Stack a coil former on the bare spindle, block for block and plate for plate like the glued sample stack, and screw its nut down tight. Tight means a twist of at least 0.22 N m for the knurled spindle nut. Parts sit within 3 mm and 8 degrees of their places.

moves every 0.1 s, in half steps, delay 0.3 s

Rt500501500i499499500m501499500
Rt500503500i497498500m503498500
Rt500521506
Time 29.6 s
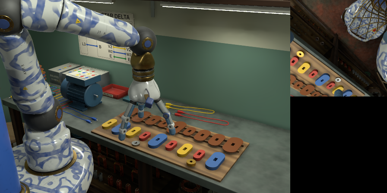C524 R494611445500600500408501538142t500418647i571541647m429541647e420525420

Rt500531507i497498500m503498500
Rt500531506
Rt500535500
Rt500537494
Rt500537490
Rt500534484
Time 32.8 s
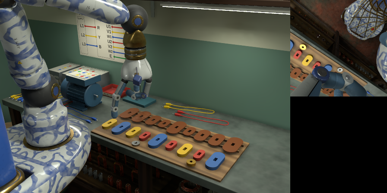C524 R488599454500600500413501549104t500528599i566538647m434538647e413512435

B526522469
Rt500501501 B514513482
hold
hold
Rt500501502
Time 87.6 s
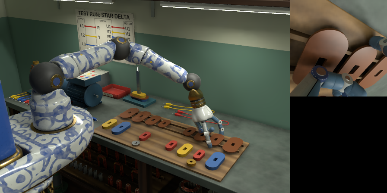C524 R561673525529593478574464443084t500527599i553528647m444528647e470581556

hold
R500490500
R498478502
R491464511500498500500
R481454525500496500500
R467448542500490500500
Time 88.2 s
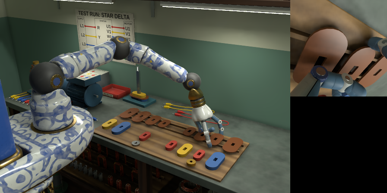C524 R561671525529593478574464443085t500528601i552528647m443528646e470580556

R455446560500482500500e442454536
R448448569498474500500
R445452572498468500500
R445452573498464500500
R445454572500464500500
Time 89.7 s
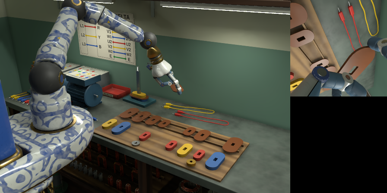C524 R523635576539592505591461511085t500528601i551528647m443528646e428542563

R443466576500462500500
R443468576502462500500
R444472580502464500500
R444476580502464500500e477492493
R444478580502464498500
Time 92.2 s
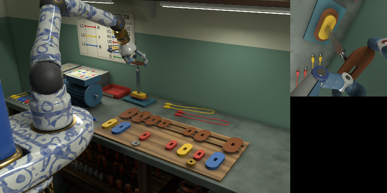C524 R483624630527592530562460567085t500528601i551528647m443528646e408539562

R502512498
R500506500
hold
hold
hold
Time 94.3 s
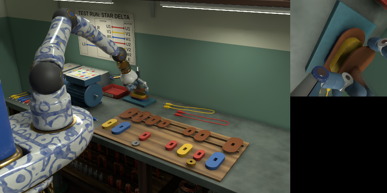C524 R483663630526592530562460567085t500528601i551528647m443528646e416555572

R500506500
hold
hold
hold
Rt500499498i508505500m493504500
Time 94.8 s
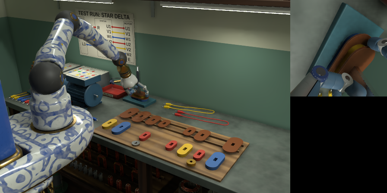C524 R483666630527592530562460567085t500528601i551528647m443529646e417556572

Ri510506500
Rt500500499i513507498m492505499
Ri510506498m494504499
Rt500500501i505504499m499503500
Rt500500502i500502501m502502501
hold
Rt500500501m502501501
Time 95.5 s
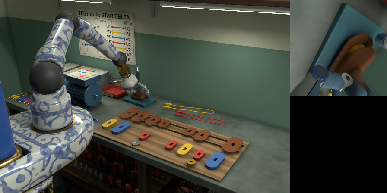C524 R483666630526592530562460567101t500528599i564535646m434534646e417556572

Rt500500497
Rt500499497
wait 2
R500488500t500500499e490500501
R499478496
R497470478500502500500
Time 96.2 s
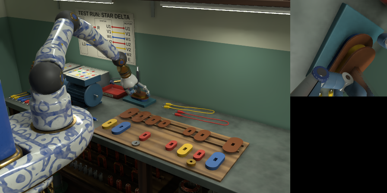C524 R483666630526592530562460567100t500527598i563536647m437536647e417556572

R492466455500506500500t500500501
R487474427500514498500
R482484407500524498500t500500502
R481492400502532498500t500501502
R484496401502536498500
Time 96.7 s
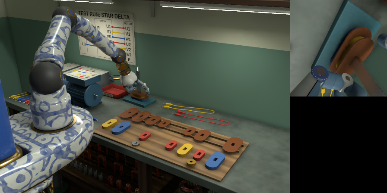C524 R482660626527591530564460566100t500527598i563536647m437536647e415550570

R487500401499538496500e481468476
R494502402499538496500t500499498e491472477
R501504399499540496500t500499497e544460462
R511502398499540496500e579456452
R519500399499540496500e565468459
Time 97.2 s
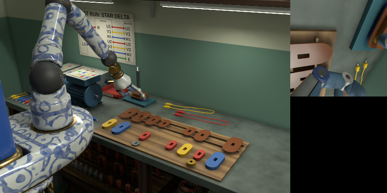C524 R478658601537590523578457545100t500528600i563536647m437536647e413536560

R524502402499540496500e537484475
R528502406499540496500
R535502411499538496500t500500501
R541502412498538496500
R546502414498538496500
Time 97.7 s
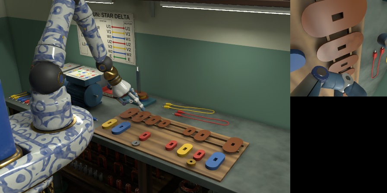C524 R482657572547588507587453511100t500527597i563536647m437536647e428527549

R550500417497538494500t500500502
R552500417497540494500t500501502
R552502419498540496500
R554502421499538496500
R554502421498538496500t500499498
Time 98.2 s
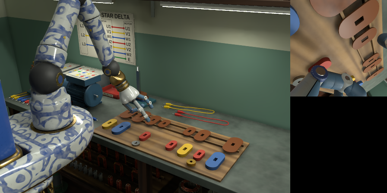C524 R494657549549586490584449481100t500527599i563536647m437536647e434528548

R554504419498536496500
R551510425498528496500t500499498
R546516432498520496500
R534524451498512498500
R522532469e528536517
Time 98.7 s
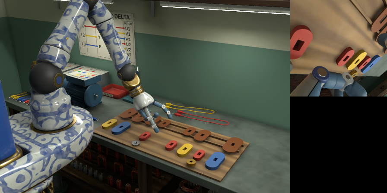C524 R509658527545585472571447454100t500527598i563536647m437536647e446533547

R510528485500502498500e523526507
R502520498t500500501e520512497
R500510502e511504495
Re504500498
Rt500501502
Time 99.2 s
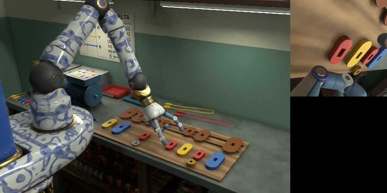C524 R515665517544584467567445450099t500527598i563536647m437536647e454540549

hold
Ri495497500m506497500
Rt500499498i491495501m510495501
Rt500499497i491495501m510495501
Ri491495500m509495500
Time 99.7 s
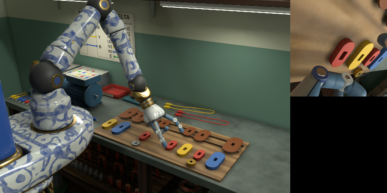C524 R516666517544584468567445450100t500528600i563536647m437536647e454540549

Ri493496500m507496500
Ri494496499m506496499
Ri496497499
hold
Rt500500501
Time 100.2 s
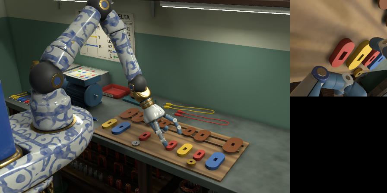C524 R516666517544584468567445450079t500527597i551529647m450529647e454540549

hold
Rt500501502
hold
Rt500501502
R500502500t500500502
R500508500t500500502
R502516500498502502500t500500502
R502526502
R500530502
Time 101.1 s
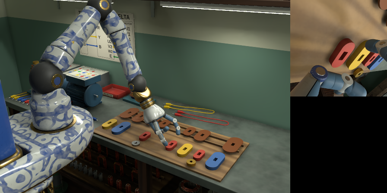C524 R516667517544584468567445450075t500528601i547527647m453527647e455540549

R500526500500502500500
R500518500
hold
hold
hold
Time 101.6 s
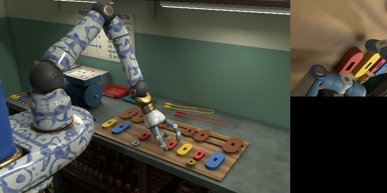C524 R516673517543584466566445449075t500528602i547527647m453527647e457546551

hold
Ri486493500m514492500
R500500500
Ri487493500m513493500
Ri488493499m512493499
Ri487492499m513493499
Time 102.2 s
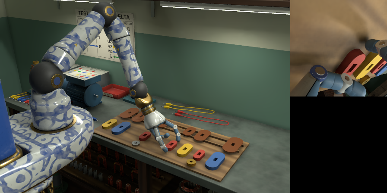C524 R516674517543584466566446449072t500528602i545526647m455526647e458547551

hold
hold
Ri488494498
Rm513495498
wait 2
R500494500
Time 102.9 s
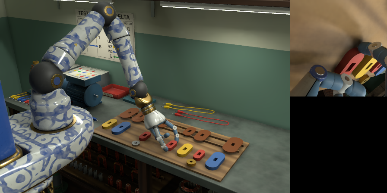C524 R516673517543583466566445449060t500528602i538521648m463520648e458546551

R500480502e489482495
R499458506500498502500e483458480
R494438513500494500500e477440465
R490424532500486500500e462428456
R484420552500476500500e454426453
R480428567498468500500
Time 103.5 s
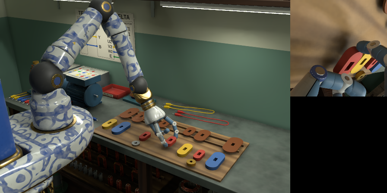C524 R515665519544584467567446450058t500528602i538517648m463518648e454539547

R479438575498464498500
R478448581500462498500
R477452586500460498500
R477456588500460498500
R477462590500462498500
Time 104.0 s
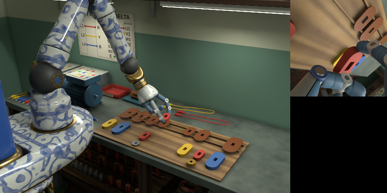C524 R510647537552583481578444472058t500528602i538517648m463518648e442523537

R475466592500462500500
R475466592500460500500
R477470592502460498500
R476472594502460498500
R476474594502460500500
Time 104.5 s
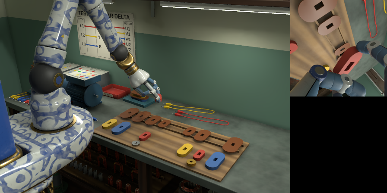C524 R505637559556583498582444499058t500528602i538517648m463518648e435518533

R478474594502462500500
R477476592502462498500
R476476596502460498500
R476476596502460498500
R478478596502460500500
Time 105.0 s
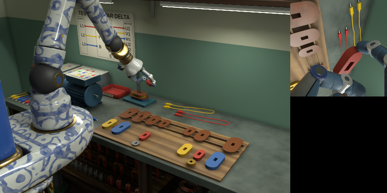C524 R498630585555582519577442527058t500528602i538517648m463518648e432516532

R476480598502460500500
R476478596502462500500
R477480592502470500500
R480480583502478500500
R482484569502488500500
